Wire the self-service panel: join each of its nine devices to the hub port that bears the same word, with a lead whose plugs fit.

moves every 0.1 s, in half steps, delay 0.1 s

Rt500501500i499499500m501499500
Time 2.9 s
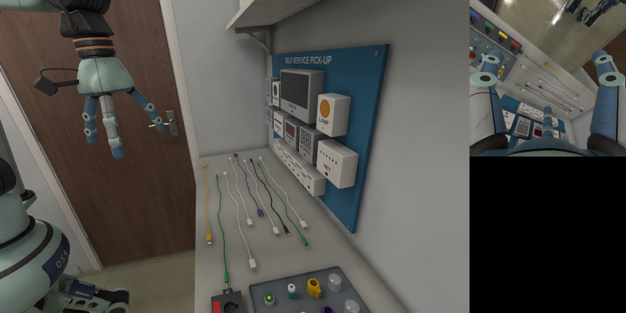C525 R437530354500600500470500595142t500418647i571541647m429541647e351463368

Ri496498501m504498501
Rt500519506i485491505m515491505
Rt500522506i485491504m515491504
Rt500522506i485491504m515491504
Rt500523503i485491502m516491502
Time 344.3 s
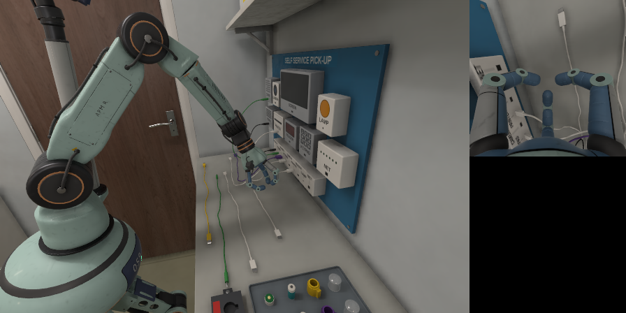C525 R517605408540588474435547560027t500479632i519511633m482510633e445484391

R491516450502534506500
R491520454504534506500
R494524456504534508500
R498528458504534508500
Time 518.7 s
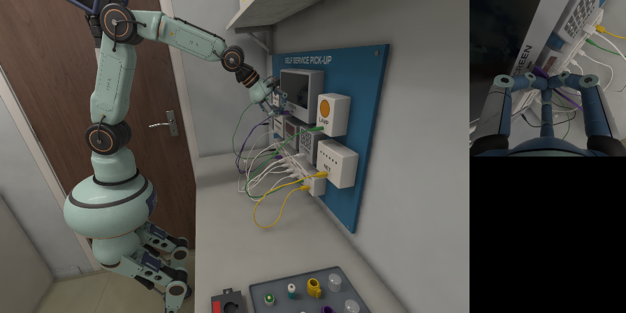C525 R534549444561579505422561485002t500491630i508503633m492503633e415468442

hold
R500500500
hold
hold
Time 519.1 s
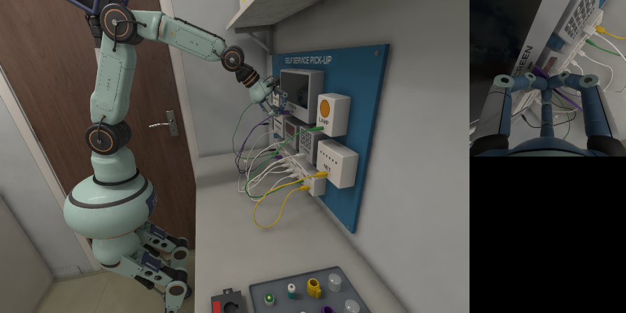C525 R534549444561579504422561485002t500491630i508503633m492503633e415468442

hold
hold
R502500500
R504502500
R504502500
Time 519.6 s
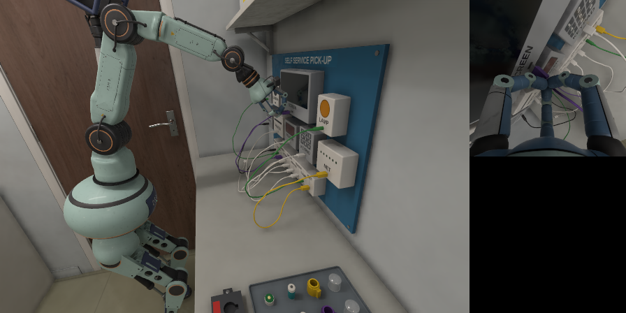C525 R534549444561579504422561485002t500491630i508503633m492503633e415469442

R504500500
R506500500
R506500502
hold
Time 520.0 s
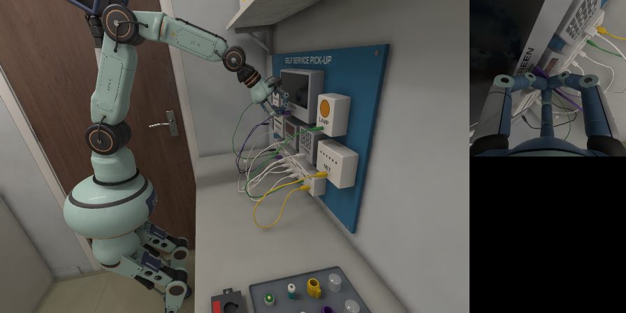C525 R535549444561579504422561485002t500491630i508503633m492503633e416469442

R504500500
hold
R502500500
hold
R502500500500500498500t500503499i491496494m510496494
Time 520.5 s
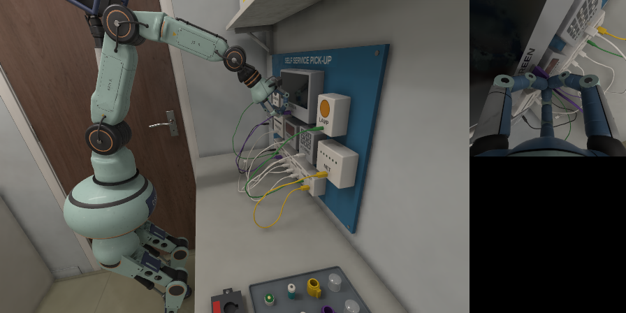C525 R536549444561579504422561485002t500491630i508503633m492503633e416469442

R504500500500500496500t500503498i490496493m511496493
R506500500500500494500t500503498
R506500500502500494500t500503498i489495492
R508500500502500492500
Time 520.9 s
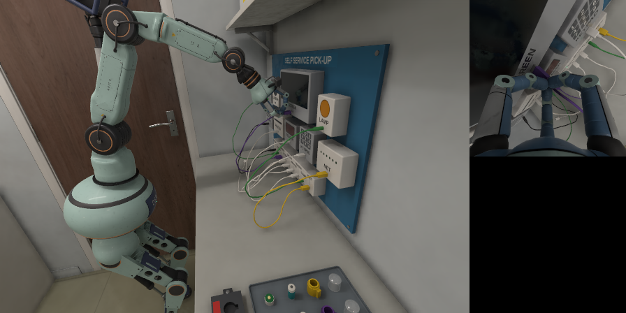C525 R536549444563577505424563486001t500492630i508503633m492503633e416469442

R508500500500500492500
R508498500500500494500m511495492
hold
hold
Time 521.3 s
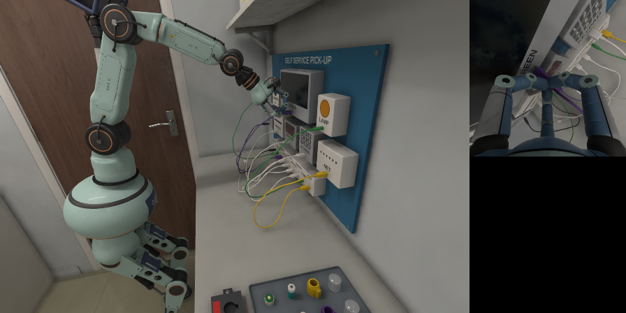C525 R536549444566575505427566486001t500492630i508504633m492503633e415469442

hold
R508500502t500504498i487494491m513494491
R510498502t500508494i482491485m518491485
R512498502t500509494i481490484m519490484
R514500502
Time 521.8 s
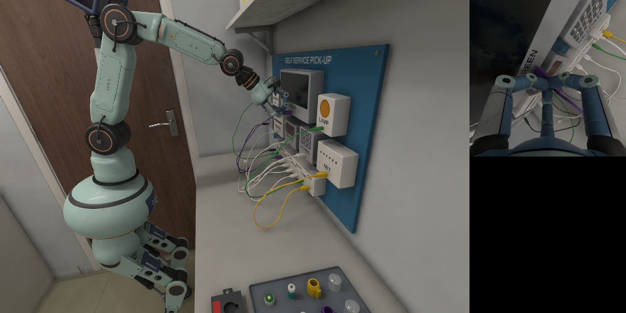C525 R537548444566575505427566486001t500493630i508504633m492504633e415469442

R516500502
R514500502m520489483
R514500502
hold
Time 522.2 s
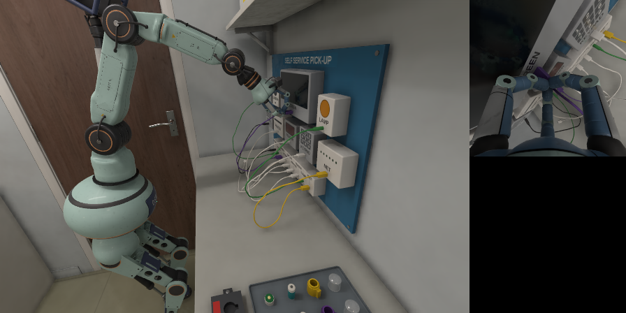C525 R538548444566575505426566486000t500494630i508504633m492504633e416469442

R514502502
R514502502
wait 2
R512502502t500507495i482490485m518490485
R508502502t500506496i483491487m517490487
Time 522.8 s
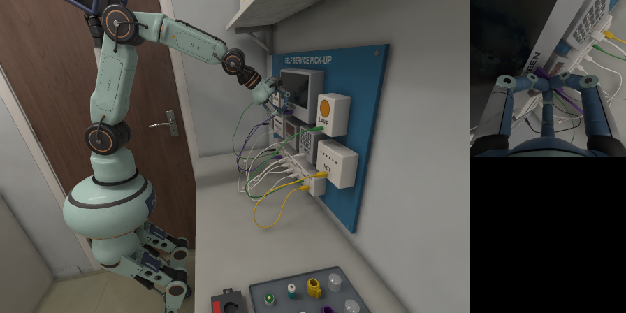C525 R538548444566575505427566486000t500494630i508505633m492504633e416469442

R504502500t500505496i484491488m516491487
R500502500i485492488m515491488
R498502500t500505497i485492489
R496502500m515493489
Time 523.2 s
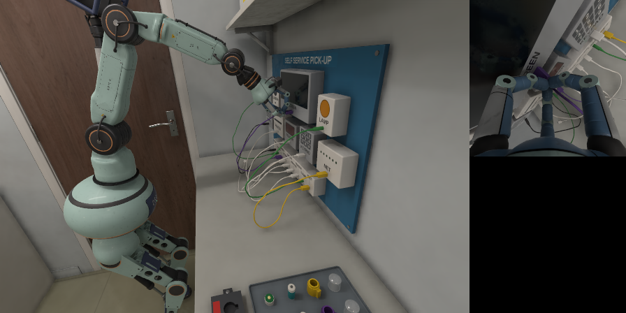C525 R538548444567574505427567486000t500493630i508504633m492503633e415469442

R496502500i486493489m514493489
R496502500
R496500500
Ri486494489
Rt500506496
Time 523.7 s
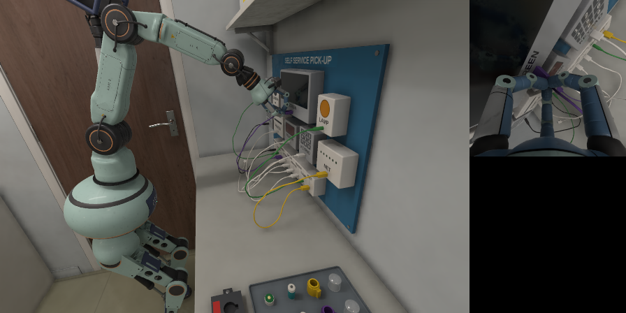C525 R537549444567574505427567486000t500492631i508503634m492503634e415469442

hold
R494498498m514494489
R480486496500500498500t500503497i490496492m510496492
R464470496498498496500t500497500i498501496m502501496
R440454495496496496500t500494501i505505499m496505499
R420450495496496496500t500494502m494505501
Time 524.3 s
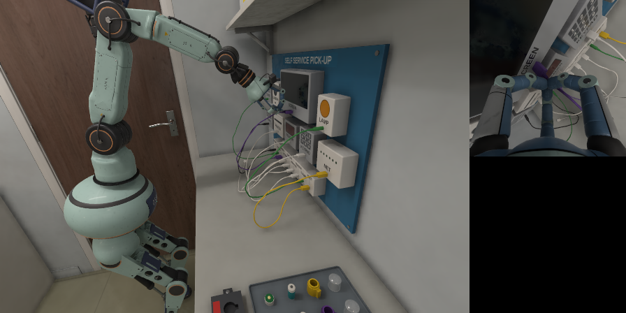C525 R530543443569573505429568484002t500490631i508504631m492504632e406465442

R412472499496494498500m495503501
R414496503494492502500
R446506505496494504500
R482504502
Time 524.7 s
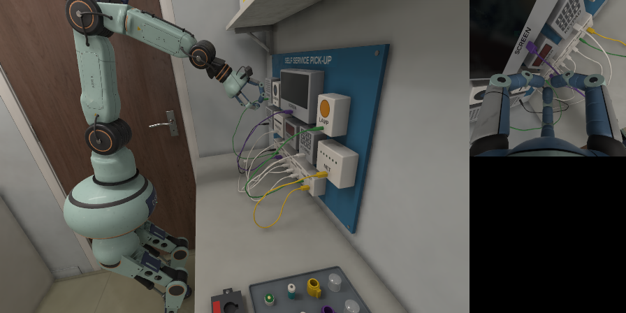C525 R513539443569572506430568479012t500486633i512507632m488507633e390461443

hold
hold
R468520516498494506500t500494500i505503500m495503500
R438542537496486510500t500493500i506504500m494504500
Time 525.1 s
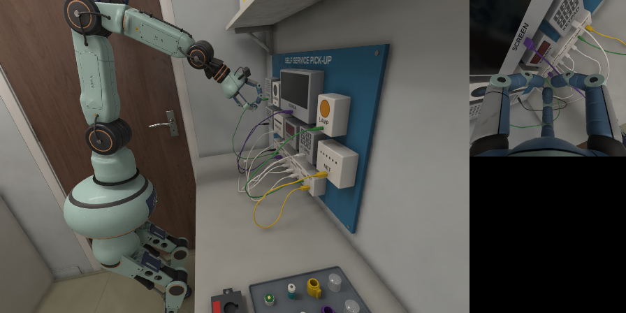C525 R510542444567574507429566477015t500484633i513508632m487508633e388461443

R430548547496482512500i505503500
R430550549498480512500
R432550551498480512500
R432548553498478512500
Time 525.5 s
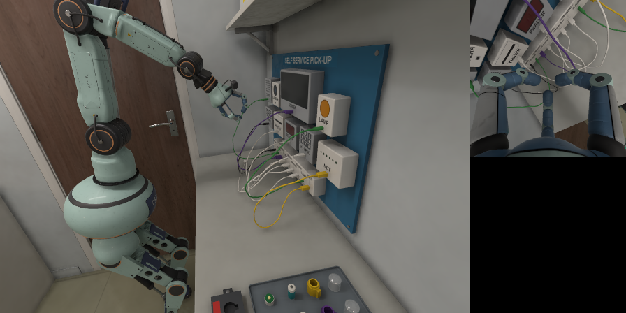C525 R494553455559579514428560465026t500479633i518511632m482511633e382460442

R433546555498476512500
R431542557498474512500
R433538561496472510500
R435534565498470508500
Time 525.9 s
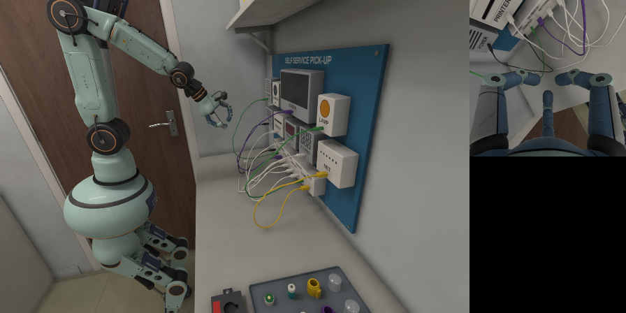C525 R478563468549584522432553449026t500479633i518511632m482511633e378460440

R451524568498468506500
R465518574498464504500
R475528578498464506500
R481542580498464508500
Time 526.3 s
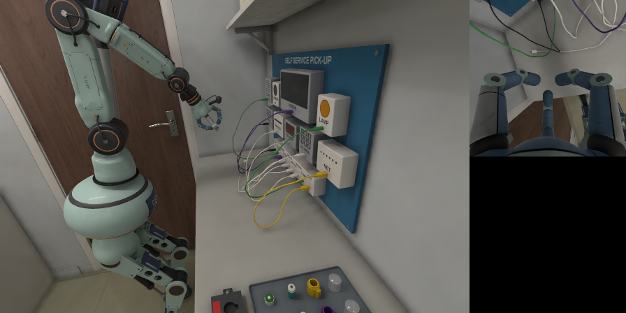C525 R470567481541586530443550434026t500479633i518511632m482511633e378460439

R485556578496466510500
R485564572496470512500
R483570568496472514500
R481574564496472514500
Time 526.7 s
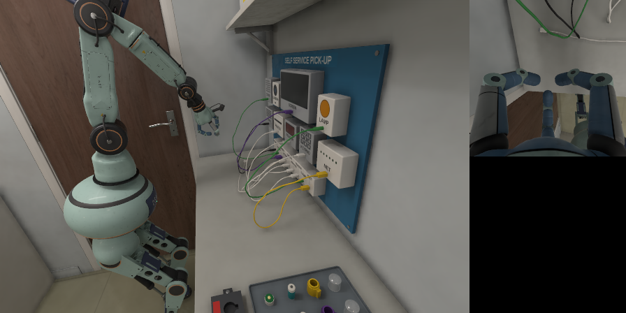C525 R464583499524591535459542419026t500479633i518511632m482511633e398463447

R481574560494474514500
R481576560494476512500
R489574564496476508500
R499570568498476506500
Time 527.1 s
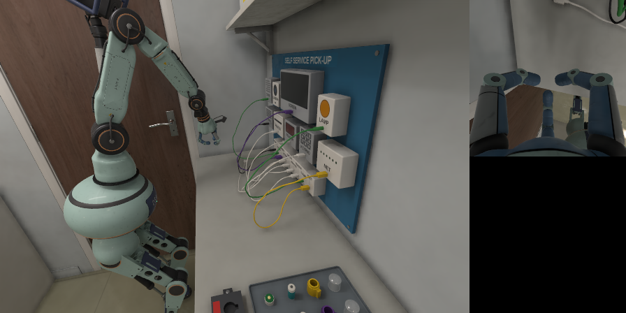C525 R459599512509594533472534410026t500479633i518511632m482511633e414470460

R515562572500478502500
R529554576504480498500
R531542562504486496500
R526528542504492496500
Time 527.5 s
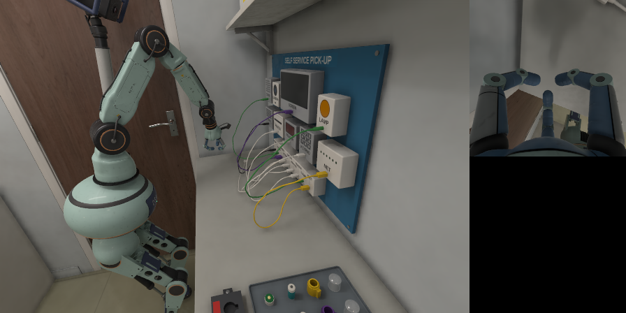C525 R463612528504594534486534407026t500479633i518511632m482511633e425481472

R516512520
R506502506502498498500
hold
hold
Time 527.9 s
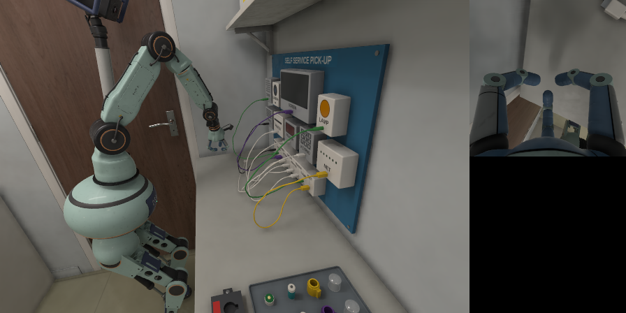C525 R465613530504593536488536407026t500479633i518511632m482511633e427483474

hold
R502500502 B500499500
R500500506 B500498500
R498500508 B500496500
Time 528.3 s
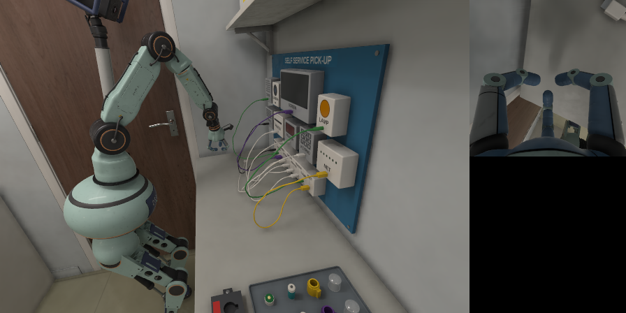C525 R465613531505593536488536408026t500479633i518511632m482511633e427483474

R498500510 B500495500
R498500510 B500494500
R498500514 B500493500
R498500518 B500491500
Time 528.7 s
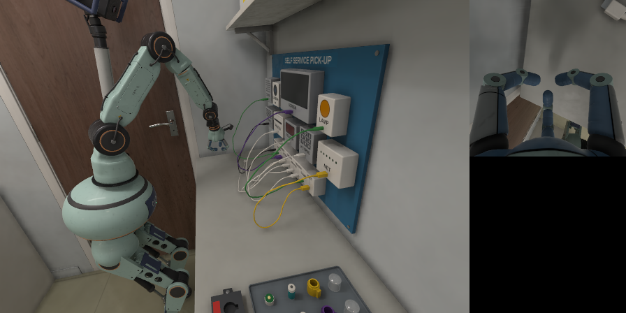C525 R465613531505593536488536407026t500479633i518511632m482511633e427484473

R498500518 B500490500
R496498520 B500489500
R496498524 B500489500
R496500526 B500487500
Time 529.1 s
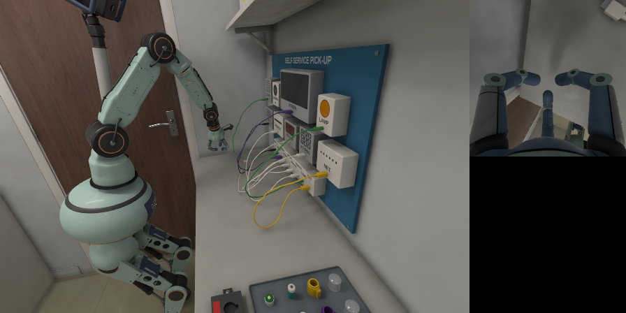C525 R465613531505593536488536407026t500479633i518511632m482511633e428485470

R496500526 B500486500
R496500528 B500486500
R496500530 B500485500
R494500532 B500485500
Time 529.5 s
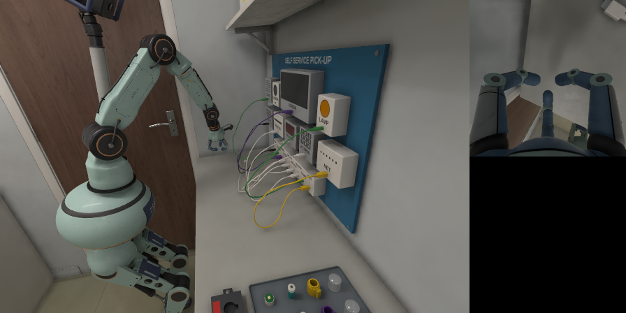C525 R466613531505593536488536407026t500479633i518511632m482511633e428486467

R494498530 B500484500
R496500530 B500484500
R496500532 B500483500
R494500532 B500484500
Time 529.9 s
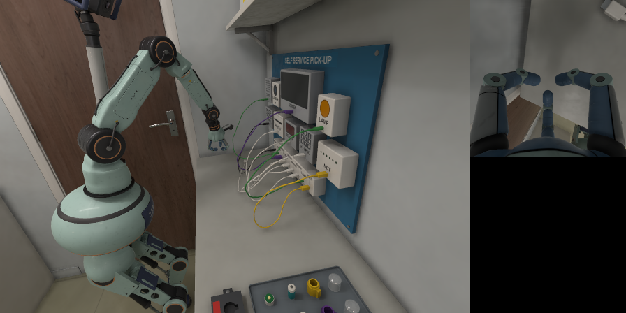C525 R466613530505593536488536407026t500479633i518511632m482511633e429488464

R494500532 B500484500
R494500534 B500484500
R496500532 B500484500
R496500530 B500484500
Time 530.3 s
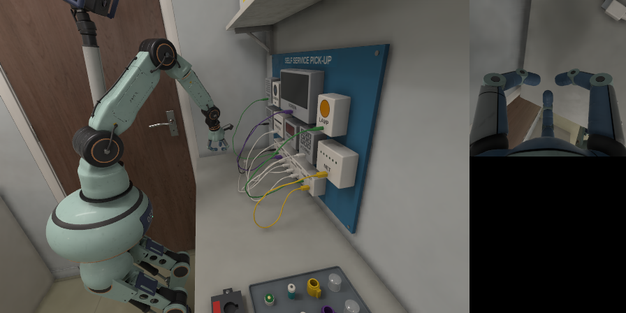C525 R466613531505593536488536407026t500479633i518511632m482511633e430490460

R494500530 B500485500
R494500530 B500485501
R496500528 B500486501
R496498524 B500487500
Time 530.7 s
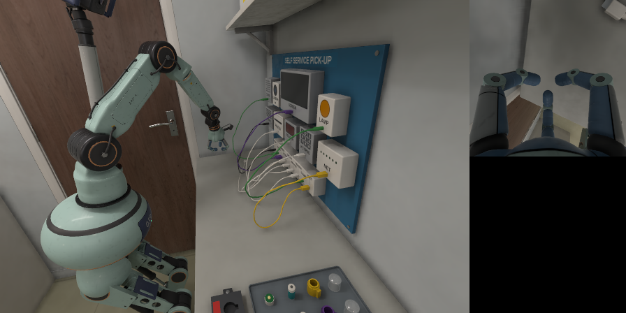C525 R465613531505593536488536407026t500479633i518511632m482511633e430492457

R496500524 B500487499
R496500522 B500489500
R496500522 B500490500
R496500520 B500491500
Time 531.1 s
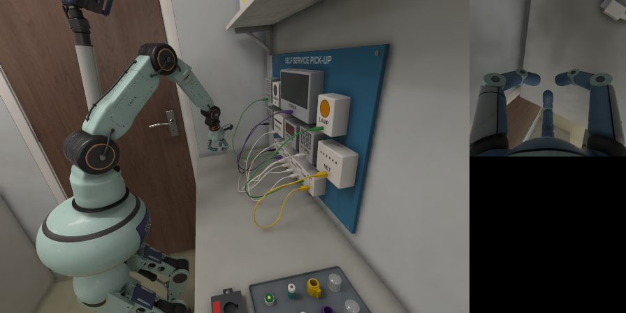C525 R465613530505593536488536407026t500479633i518511632m482511633e430494455

R498500516 B500492500
R498500510 B500493500
R498500510 B500494500
R500500508 B500496500
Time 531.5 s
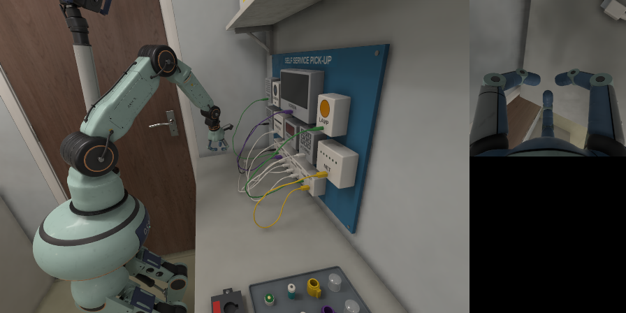C525 R465613530505593536488536407026t500479633i518511632m482511633e431495453

R500500506 B500498500
hold
hold
hold
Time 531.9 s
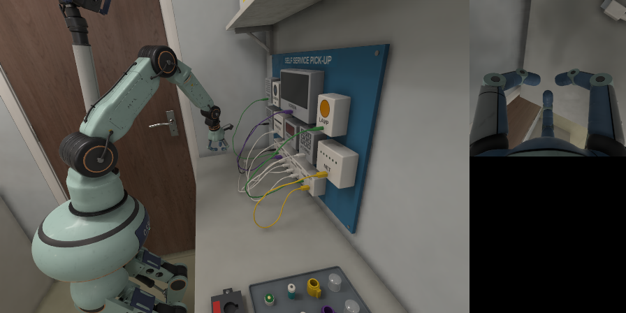C525 R465613530505593536488536407026t500479633i518511632m482511633e431495453

R510502504
R522506508
R536510510
R546514512
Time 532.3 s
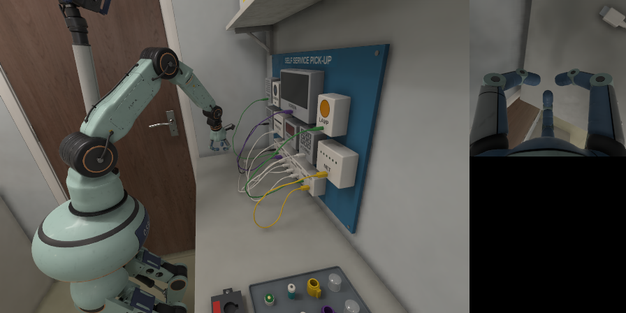C525 R470614532504593536488536407026t500479633i518511632m482511633e433498454

R548514514
R546514510
R548516504
R548516500
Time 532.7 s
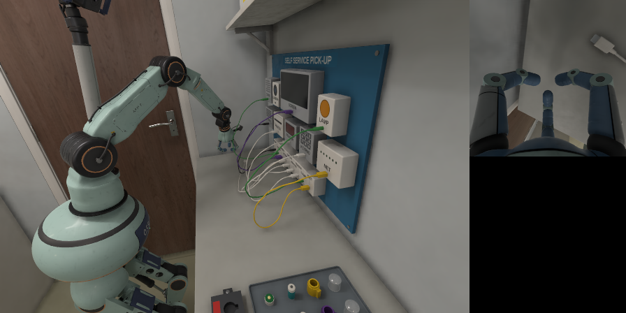C525 R481618534504593536488536407026t500479633i518511632m482511633e438506456

R548518494
R546518488
R544520480
R542520474
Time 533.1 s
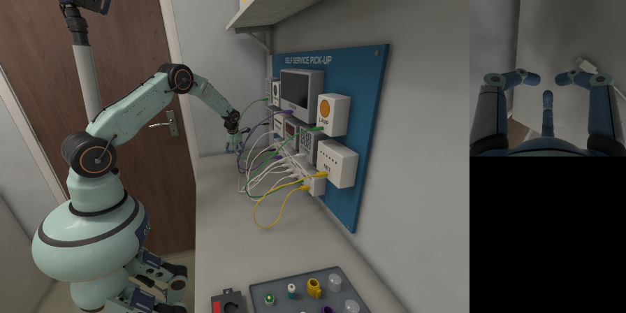C525 R491622532504593536488536407026t500479633i518511632m482511633e443512455

R536518470
R530518464
R522518458
R516516456
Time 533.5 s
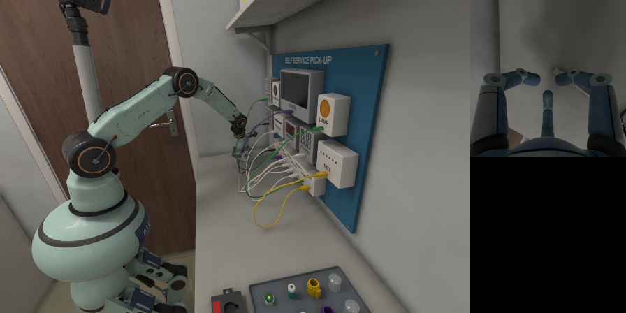C525 R498626524504593536488536407026t500479633i518511632m482511633e447514452

R510512462
R504508472
R502504486
hold
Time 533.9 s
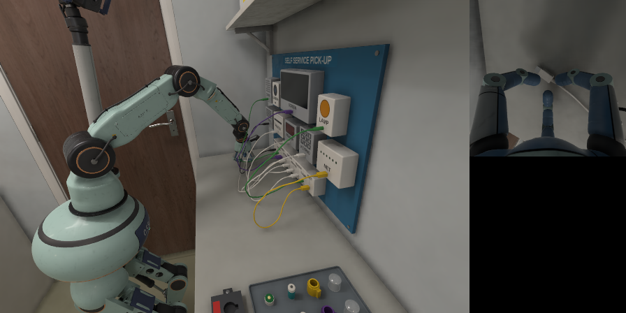C525 R499628518505593536488536408026t500479633i518511632m482511633e449513449

hold
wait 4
R500500502
hold
hold
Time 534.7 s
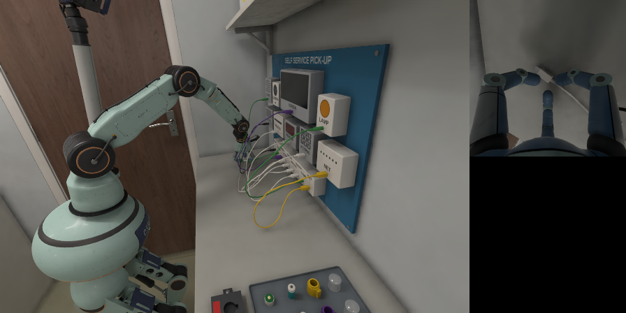C525 R499628518505593536488536408026t500479633i518511632m482511633e449513449

hold
R496508498
R494516496
R496518496
R498514498
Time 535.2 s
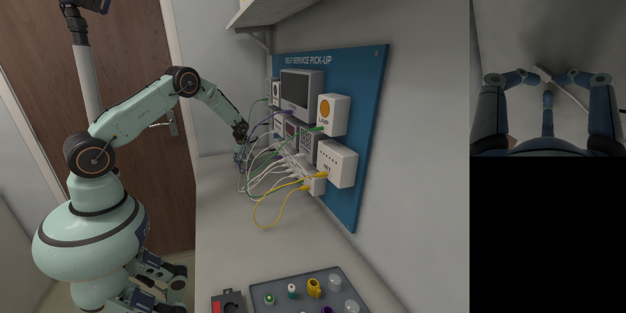C525 R498630518505593536488536408026t500479633i518511632m482511633e449513450

R500512500
R500508500
R500504500
hold
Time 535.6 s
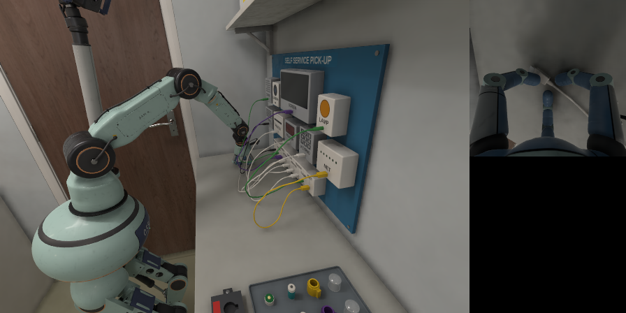C525 R498632517505593536488536408026t500479633i518510632m482510632e450515450

hold
R500502500t500506500i496498500m504498500
R502504500
R502506500t500505500i496498500m504498500
R500508500t500504500i496498500m504498500
Ri496498500m504498500
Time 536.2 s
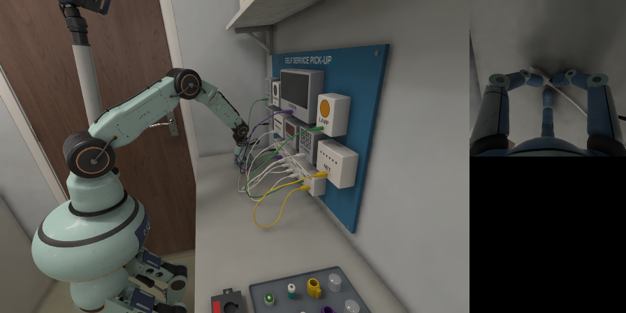C525 R499632518505593536488536408016t500484632i514508632m486508632e450515450

R500510498i496498500m504498500
Rt500503501i496498500m504498500
R500510498i496497500m504497500
Ri496497500m504497500
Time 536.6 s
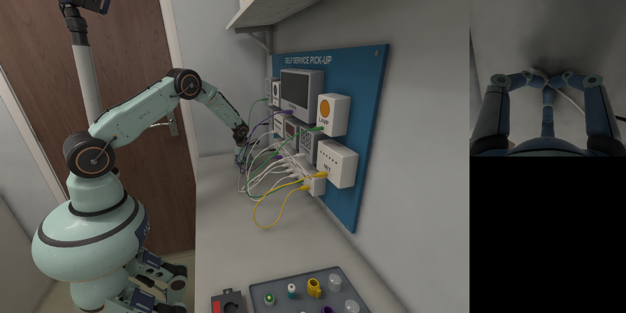C525 R499632518505593536488537408008t500487631i510506633m490506633e450515450

Rt500503501i500499500m500500499
Ri501500499m500500499
Rt500503501
hold
Rt500502502
Rt500498502
